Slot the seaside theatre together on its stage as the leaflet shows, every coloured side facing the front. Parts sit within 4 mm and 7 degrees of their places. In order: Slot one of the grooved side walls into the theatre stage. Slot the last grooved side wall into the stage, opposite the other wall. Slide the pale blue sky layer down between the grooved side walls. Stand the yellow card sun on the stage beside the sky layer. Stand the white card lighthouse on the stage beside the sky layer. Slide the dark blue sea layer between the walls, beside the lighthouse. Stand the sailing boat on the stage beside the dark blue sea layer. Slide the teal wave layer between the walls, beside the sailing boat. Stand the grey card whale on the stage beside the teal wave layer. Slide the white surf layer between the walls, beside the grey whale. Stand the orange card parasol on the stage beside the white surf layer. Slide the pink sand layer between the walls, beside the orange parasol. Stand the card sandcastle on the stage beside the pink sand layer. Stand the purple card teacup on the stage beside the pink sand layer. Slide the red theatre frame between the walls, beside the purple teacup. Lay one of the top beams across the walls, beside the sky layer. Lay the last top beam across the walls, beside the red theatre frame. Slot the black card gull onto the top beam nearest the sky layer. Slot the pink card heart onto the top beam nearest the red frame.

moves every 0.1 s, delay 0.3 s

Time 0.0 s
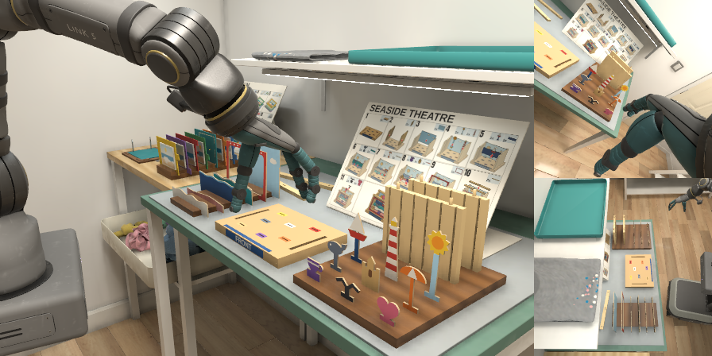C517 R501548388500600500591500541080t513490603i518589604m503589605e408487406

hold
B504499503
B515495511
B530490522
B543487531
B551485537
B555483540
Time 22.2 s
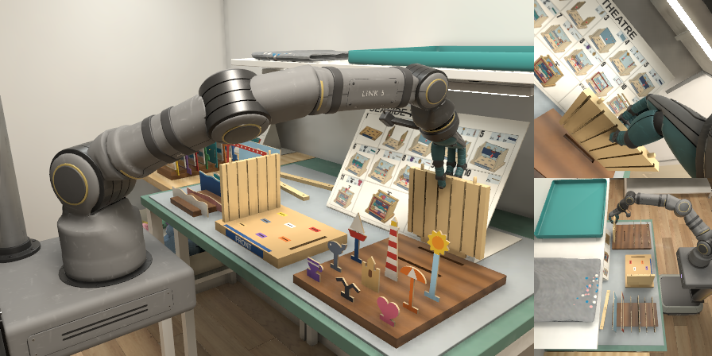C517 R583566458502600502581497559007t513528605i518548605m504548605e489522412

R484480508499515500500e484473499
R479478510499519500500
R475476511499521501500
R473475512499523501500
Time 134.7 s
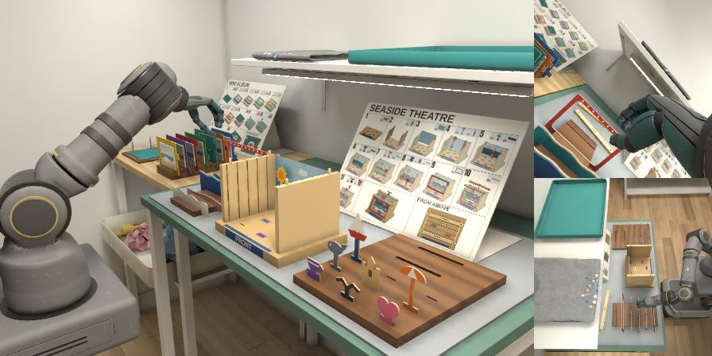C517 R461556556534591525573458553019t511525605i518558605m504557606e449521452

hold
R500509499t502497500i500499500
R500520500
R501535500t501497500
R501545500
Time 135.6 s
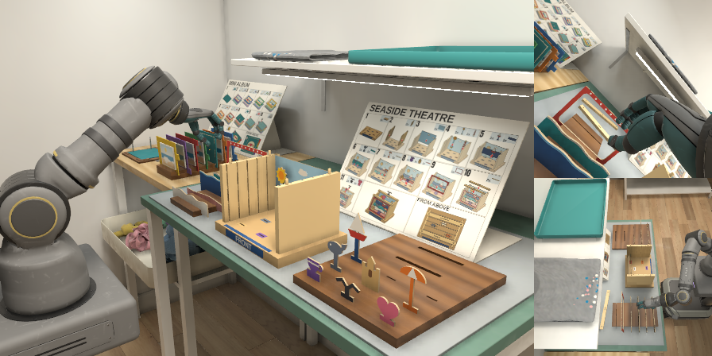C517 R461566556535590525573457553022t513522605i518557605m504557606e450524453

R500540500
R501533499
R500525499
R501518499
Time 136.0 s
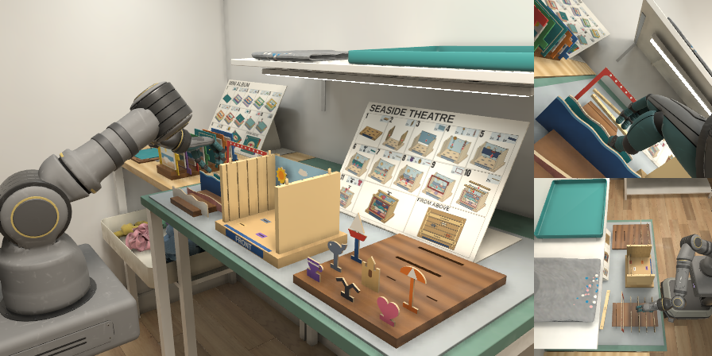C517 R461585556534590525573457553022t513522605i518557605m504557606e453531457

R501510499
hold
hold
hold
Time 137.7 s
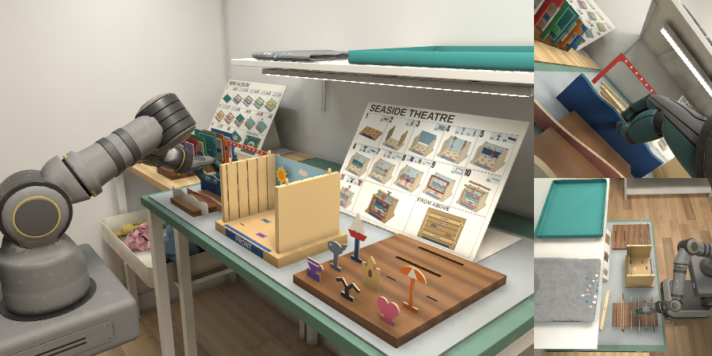C517 R461596556534591525573458553000t515546598i517556605m503556606e453535459

R501499499500501500500
R501497499t499498501i501497500m502498501
R501493499t499496501i501495499m502497500
R500489500t499496501i500494499m502496500
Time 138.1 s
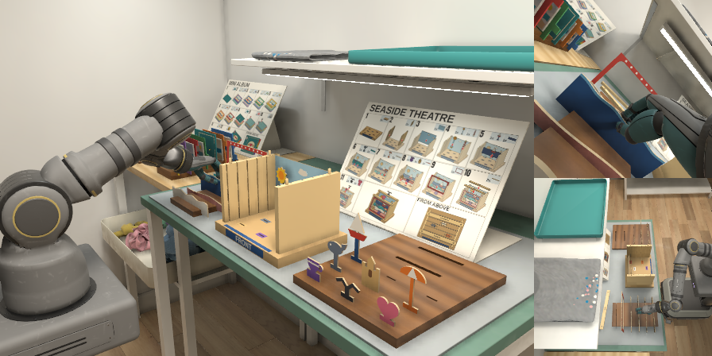C517 R461596556534591525573458553000t515546599i517555605m503556605e453535459

R500487500i500493498m501495499e501497497
R500487499t500502499i499494499m500497499
R501491499t501506497m499499498
hold
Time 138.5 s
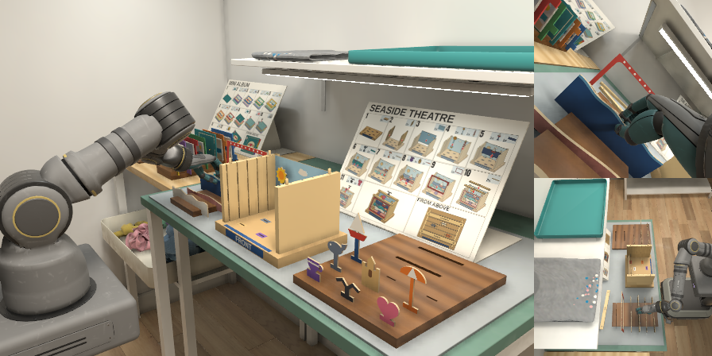C517 R461594556535591525574458553000t514541601i518553605m505554606e453535459

hold
hold
R500497501495500499500
R500495503491500498500
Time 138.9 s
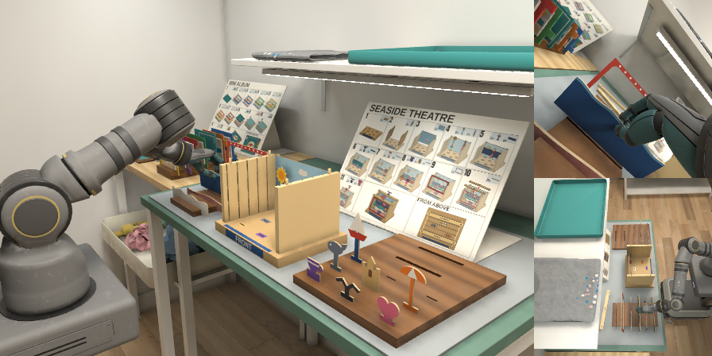C517 R461591556535591525574458553000t514541601i518552606m504553605e453534458

R500497503490500498500
R500500502493500499500
R501502501
hold
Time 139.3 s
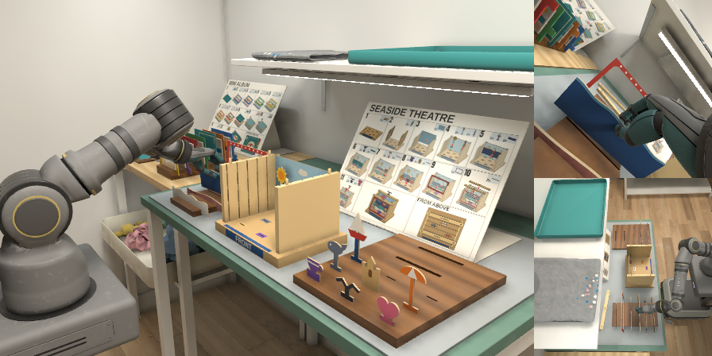C517 R461590556536591520573459555000t514541601i518552606m504553604e452534460

hold
hold
hold
hold
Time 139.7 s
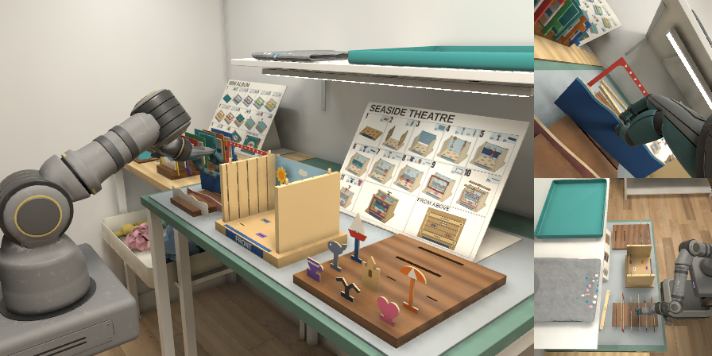C517 R461591557536592514573462557000t514541601i518552606m504553604e451534461

hold
R501497499504500502500
R501495499507500504500
R501497499506500504500
R500501499503500503500
hold
R500502499
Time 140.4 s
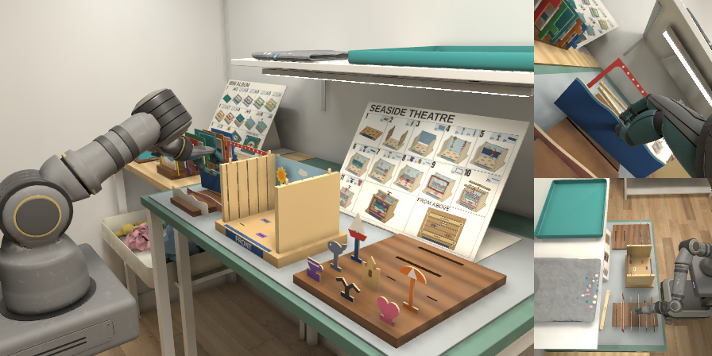C517 R461590557534592519574461555000t514541601i518552606m504553604e452534460

hold
hold
hold
hold
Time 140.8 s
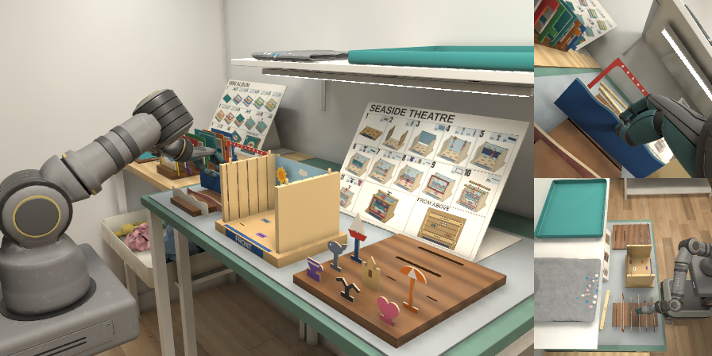C517 R461591557532592520575462555000t514541601i518552606m504553604e452534460

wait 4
R501500500
hold
R501501500
R500502500
hold
R501502499
R501502499501500500500
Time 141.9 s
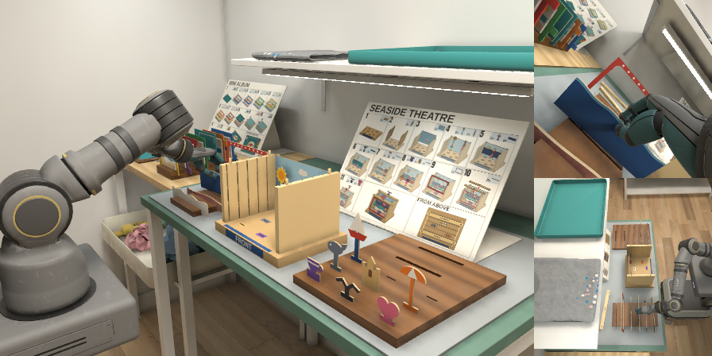C517 R461591557532592520575462555000t514541601i518552606m504553604e452534460

R501503499502500501500
R501503499
R502503498502500502500
R502504498503500502500
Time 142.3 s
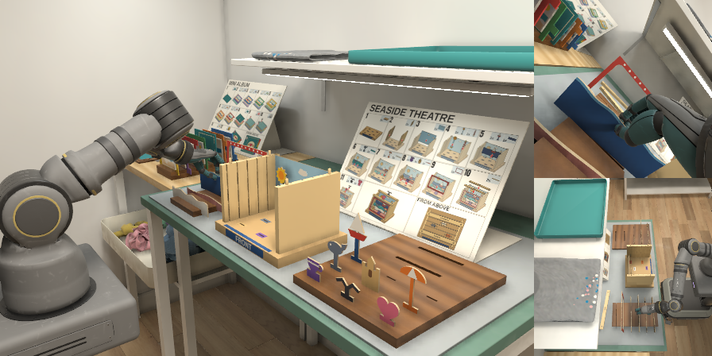C517 R461592557532592521575462554000t514541601i518552606m504553604e452534460

R501505498
R501506498502500501500
R501505498501500501500
R501503499
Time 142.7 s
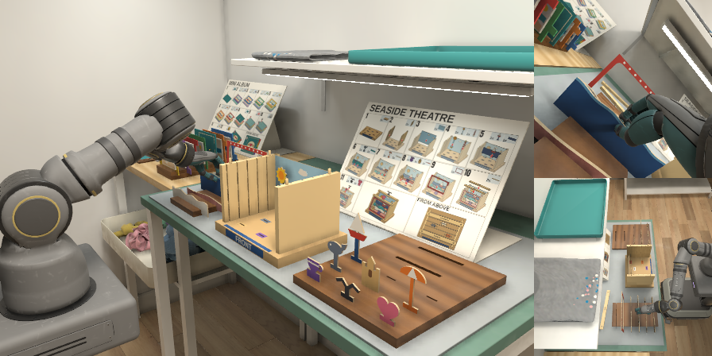C517 R462594557530592523575462553000t514541601i518552606m504553604e453535459

hold
hold
Rt499495502i500504500m500506500
Rt498492503i500507500m500510499
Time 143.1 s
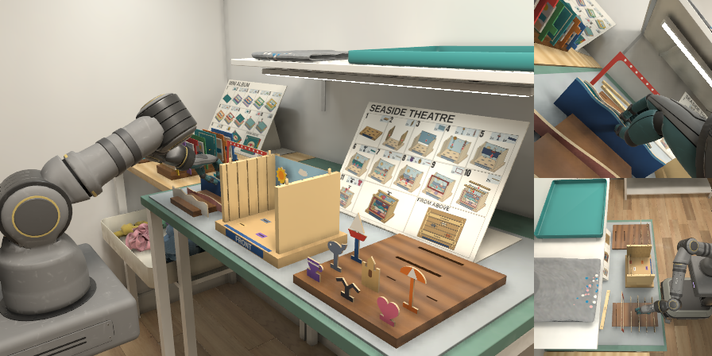C517 R462595557530592525576462553000t514541601i518552606m504553604e454535459

Rt498490504i500509500m500510499
R501500499t499496502i500505500m500502500
Rt500502500i500499500m500497501
Rt501505499m500495502
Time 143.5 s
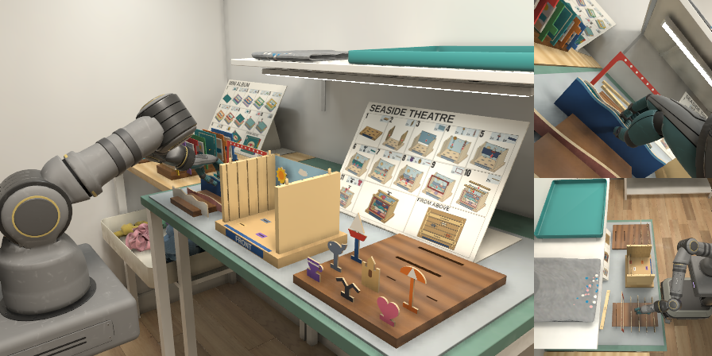C517 R462595557530592525576462553009t513536603i518556606m504560604e454536459

Rm500496501
hold
hold
hold
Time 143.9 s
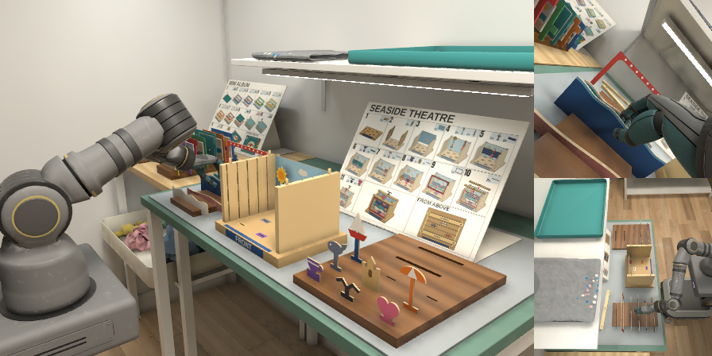C517 R462595557530592525576462553009t513536603i518557606m504559605e454536459

Rt500485501
hold
R499500498500500497500t500487501
R498501497500500495500
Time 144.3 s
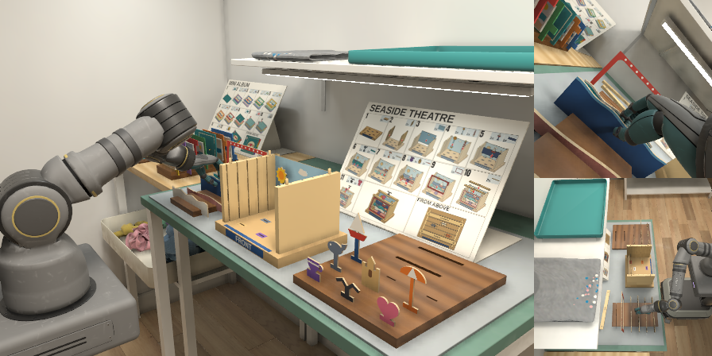C517 R462595557530592525576462553007t513537603i518557606m504557605e454536459

R498501497500500495500
hold
hold
hold
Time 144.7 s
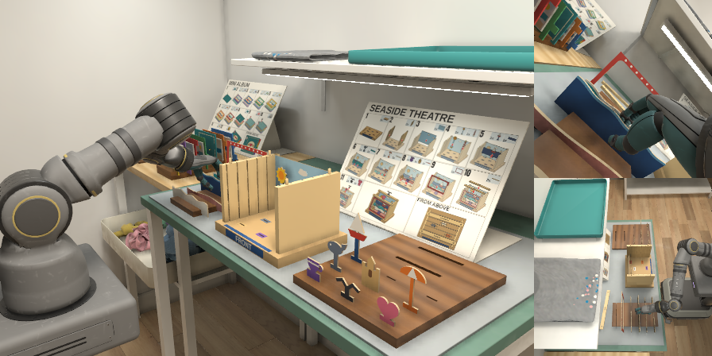C517 R461596556533591524574459553021t513523604i518557606m504557605e453535459

R503498502496500505500e503504499
R504497503492500511500
R505497504491500513500
R504497504492500512500
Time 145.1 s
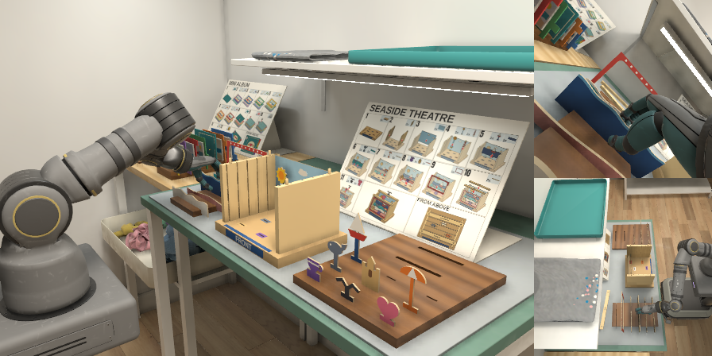C517 R461596556534591524574458553022t513522604i518557606m504557605e453535460

R502497502495500508500
hold
hold
hold
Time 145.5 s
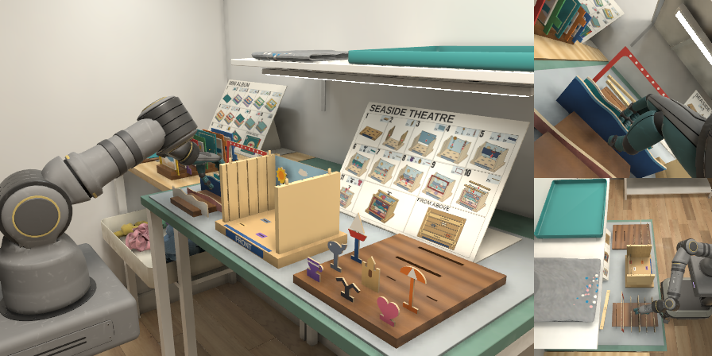C517 R462595557521597515579474556022t513522604i518557606m504557605e454537460

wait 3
Rt502515498i500492500m500491500
hold
Ri500491500
Ri500495499
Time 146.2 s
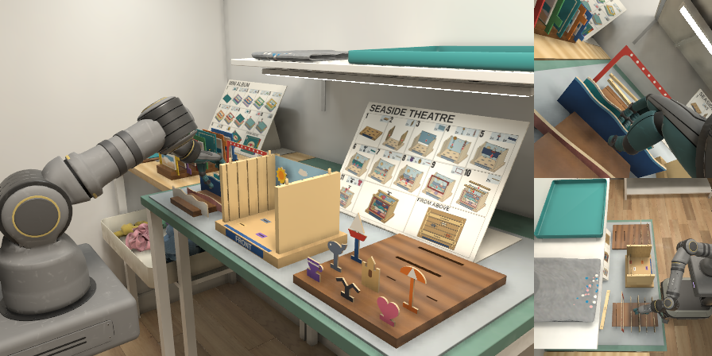C517 R462595557519597514579477557021t513523604i518557606m504557605e454537460

Rt500504500
Rt499506500i500497499m499497500
Rt499508499i500496499
R501500500t499509497i500494498m499496499
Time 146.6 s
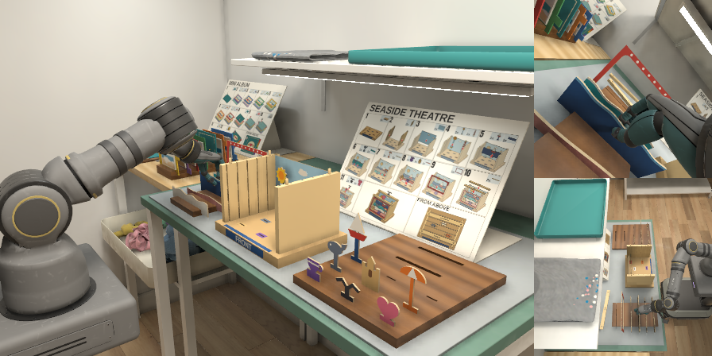C517 R462595557519597514579477557001t515535603i518548606m504549605e454537460

Rt499509496i499492497m500495498
Rt499509495i499490497m501494497
hold
hold
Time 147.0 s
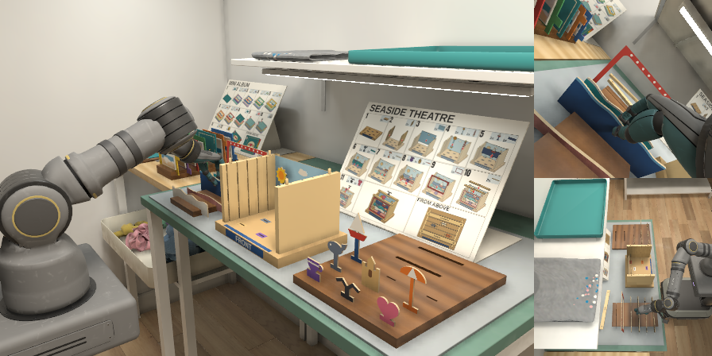C517 R462595557519597514579477557000t514537604i518548606m502549606e454537460

hold
R500499499
R500497499
R500493499
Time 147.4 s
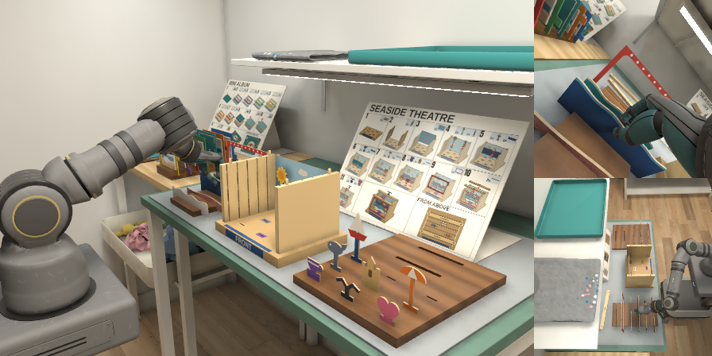C517 R462595557519597514579477557000t513536603i518547606m503548605e454537460

R501490499
R501487499
R501487499
R501490499
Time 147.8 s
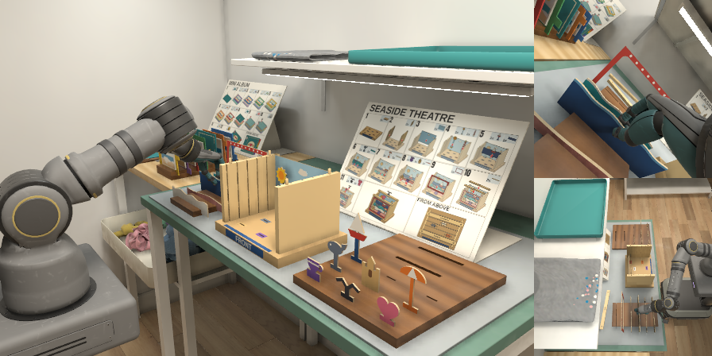C517 R462594557519597514579477557000t513536603i518547606m503547605e454537460

hold
hold
R500499500
hold
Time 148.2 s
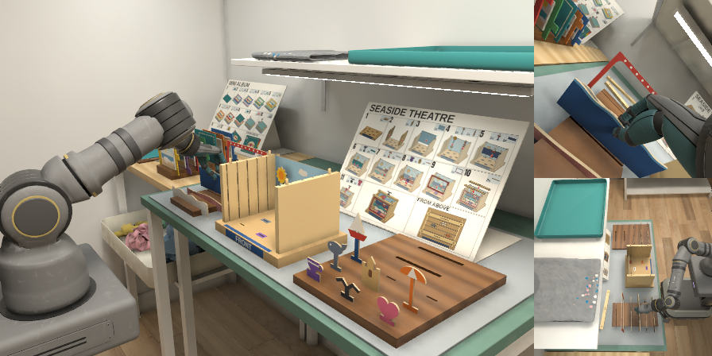C517 R462590557519597514579477557000t513536603i518547606m503547605e453535459

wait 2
R501489499
R502476498
R505460495e499486490
R507450491e499483486
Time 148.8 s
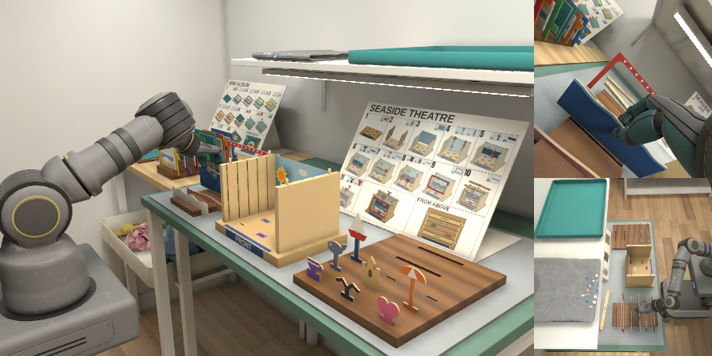C517 R462590557519597514579477557000t513536603i518547606m503547605e453535459

R511444485e500480480
R515442480e501478476
R520444473e503478470
R524449468e504480466
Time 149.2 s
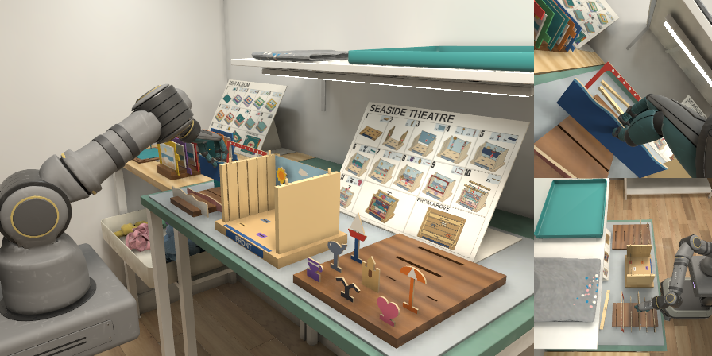C517 R463579556519597514579477557000t513536603i518547606m503547605e453530456

R528455462499500500500e504482462
R530459459e504486460
R534466455e505489458
R536472453498500500500e506494457
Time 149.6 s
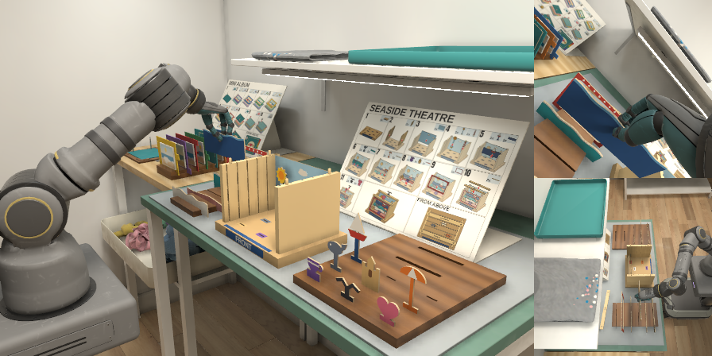C517 R470560548519597514579477557000t513536603i518547606m503547605e454523446

R539479451e506497457
R541485451498501500500e506502458
R543493451e506506459
R545499453498501500500e506509462
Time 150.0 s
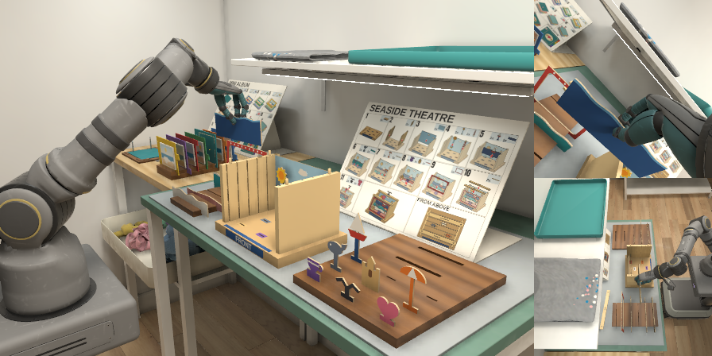C517 R481547532519597513579477557000t513536603i518547606m503547605e455519431

R545506456e506512466
R544511460498500500500e506514471
R539515467e506514477
R533517474499501500500e506513483
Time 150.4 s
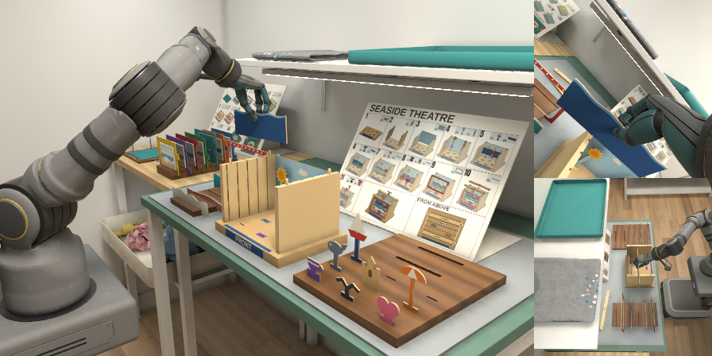C517 R495544515519598511579478557000t513536603i518547606m503547605e457520417

R524518483499501500500
R516518490
R509517496
R504514498
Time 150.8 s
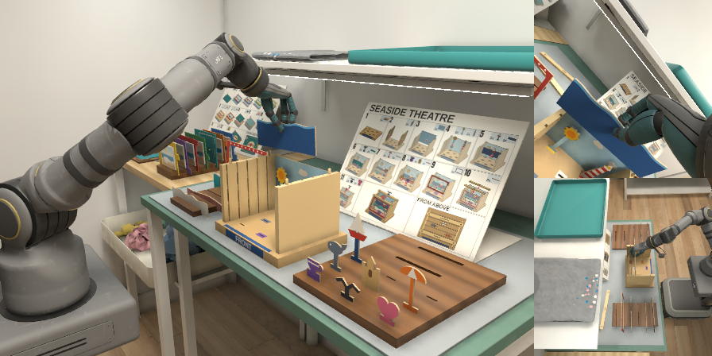C517 R509548503519598509579479557000t513536603i518547606m503547605e459525408

R501509500
hold
R500501500
hold
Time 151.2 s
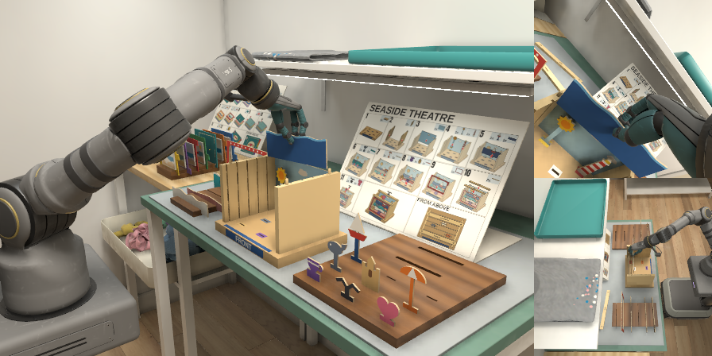C517 R513554500519598509580480557000t513536603i518547606m503547605e460527406

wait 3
R499500500
R499500501
R498500502
R497501504
R496501503
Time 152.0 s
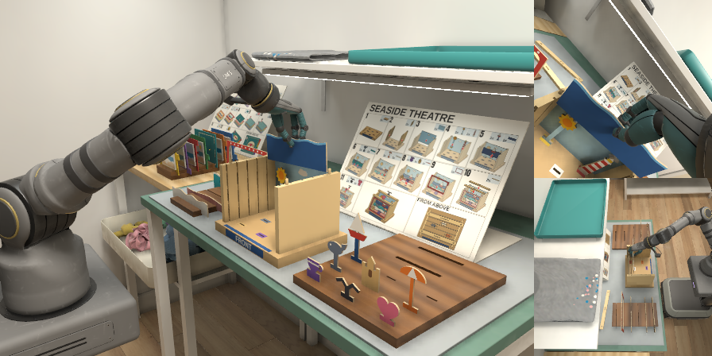C517 R513555500519598509580480557000t513536603i518547606m503547605e460528405

hold
R497499500
R498499499
R498499499
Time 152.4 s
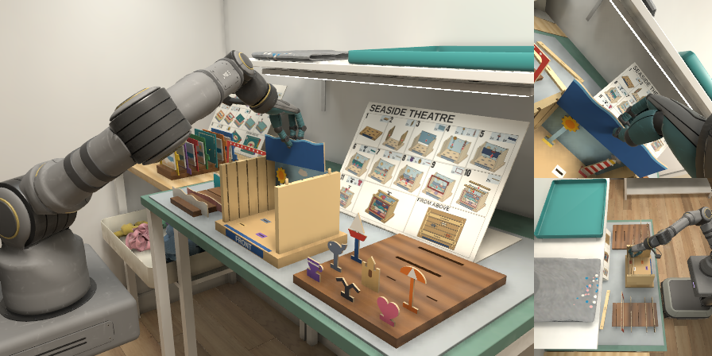C517 R512556501519598509580480557000t513536603i518547606m503547605e460527406

R498500499
R499500501
R499500503501500500500
R500501504
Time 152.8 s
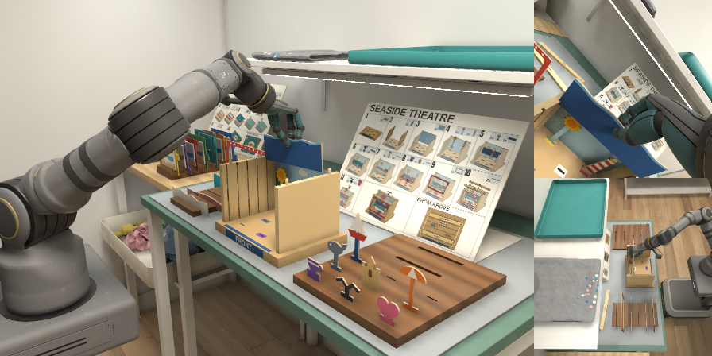C517 R511556501519598509580479557000t513536603i518547606m503547605e460527406

R501501503502499501500
R502504501503499502500
R503505499504499503500
R504505496504499503500
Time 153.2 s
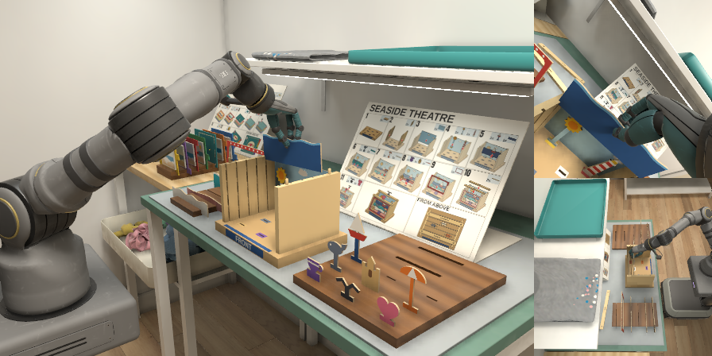C517 R511556502519598509580479557000t513536603i518547606m503547605e460527406

R504503495
hold
R501500497500501500500
hold
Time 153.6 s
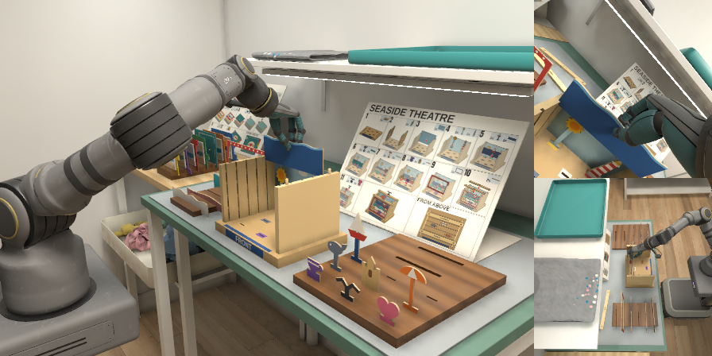C517 R511557502516598514580479557000t513536603i518547606m503547605e461529404

R500500498500502500500
R499500499
hold
R500502500
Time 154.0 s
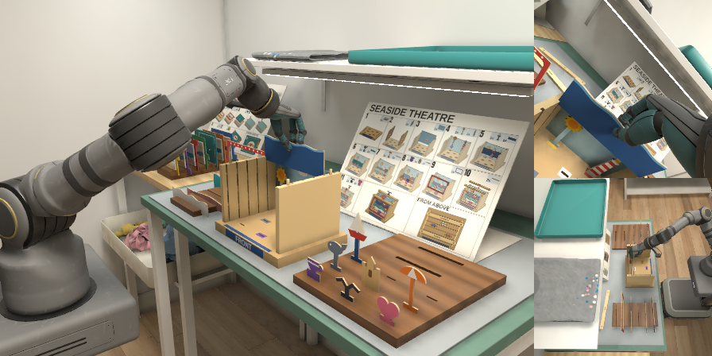C517 R512558501516598514580479556000t513536603i518547606m503547605e461529403

R501504501
hold
hold
hold
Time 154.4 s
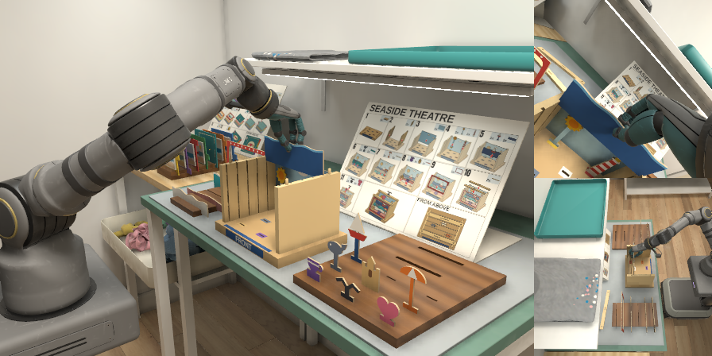C517 R512558501516598514581479555000t513536603i518547606m503547605e461529403

hold
R500508500500499499500e503506498
R501518500501500498500
R501529500504500494500
R500537499507500491500
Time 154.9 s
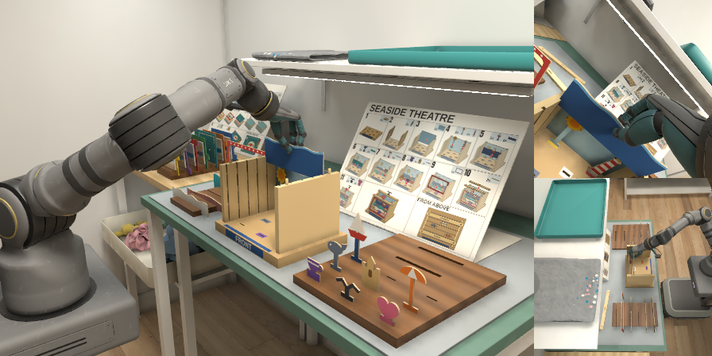C517 R512559501516598514581479555000t513536603i518547606m503547605e461529403

R498543499507499491500e503517486
R498546500505499494500
R499544500
R500539500501500499500
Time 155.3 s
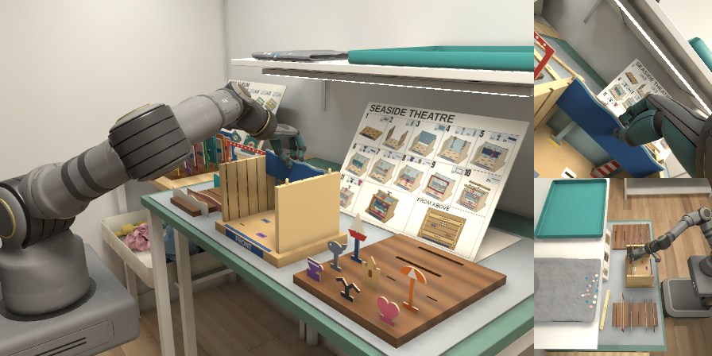C517 R512569501523595519579470554000t512536603i518546606m503547605e461532400

R500533500
R500526500
R500518500
R500511500
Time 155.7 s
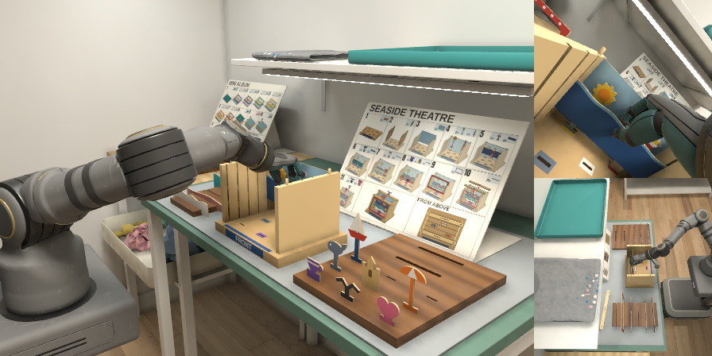C517 R512584501527594522577465553000t512536603i518546606m503547605e463538398

R500506500
R500503500
hold
R501501500
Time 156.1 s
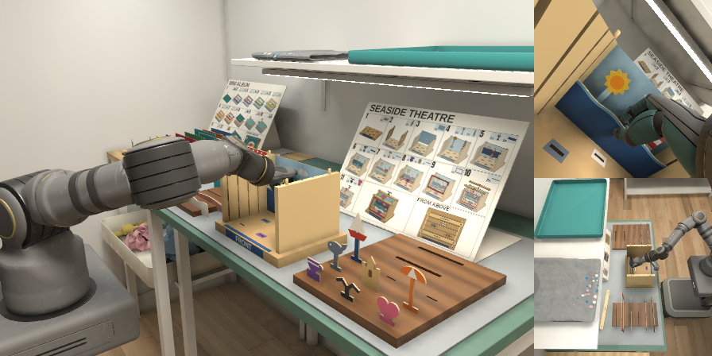C517 R512590501527594522577465553000t512536603i518546606m503547605e465542398

hold
hold
Rt498495501i500504500m500504500
Rt498493501i500506500m500506500
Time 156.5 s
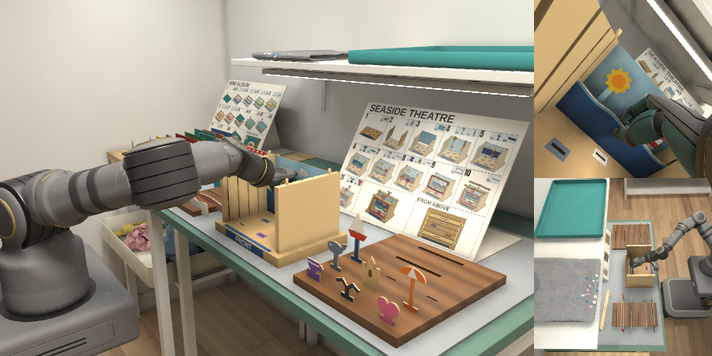C517 R512591501527594522577465553000t512536603i518546606m503547605e465542398

Rt497491502i500507500m500507500
R501500501t499495501i500503500
Rt500501500i500498500m500505501
Rt501504499i500496500m500503502
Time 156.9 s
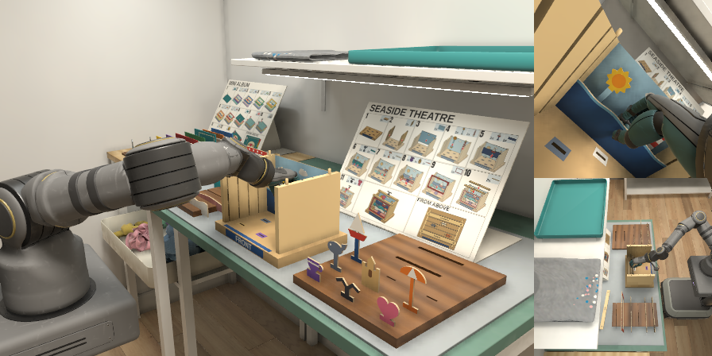C517 R511591501527594522577465553006t511532604i518550606m503550605e465542398

Rt501505499m500500502
Rm500497501
Rm500494500
Rm500494499
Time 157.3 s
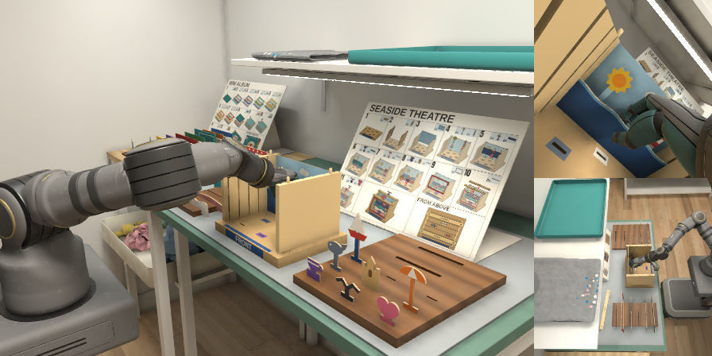C517 R512591501527594522577465553007t511531604i518550606m503553606e465542398

Rm500498499
Rm500502499
Rm500505498
Rm500505499
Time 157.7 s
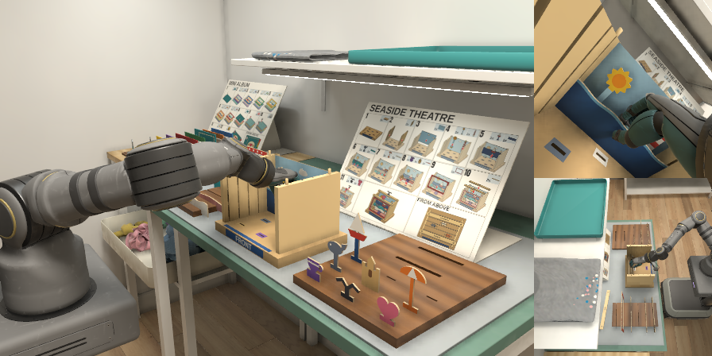C517 R512591501527594522577465553002t511533604i518549606m503547606e465542398

Rm500502501
Rt500499500m500499502
Rt500498500i500501500m500500501
Rt500497500i500503500m500501500
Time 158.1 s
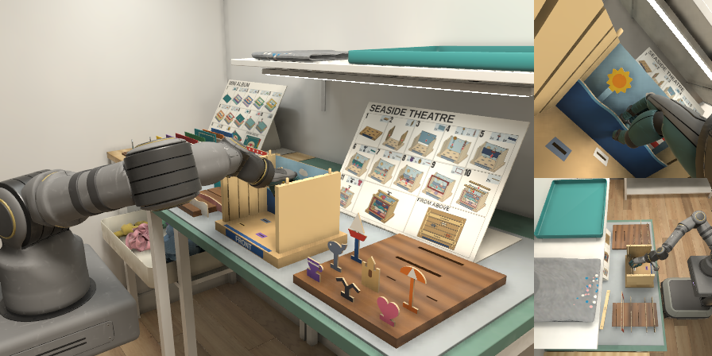C517 R511591501527594522577465553003t511533604i518549606m503549604e465542398

Rt500497500i500504500m500503500
Rt500495500i500505500m500506500
Rt501495500m500508500
hold
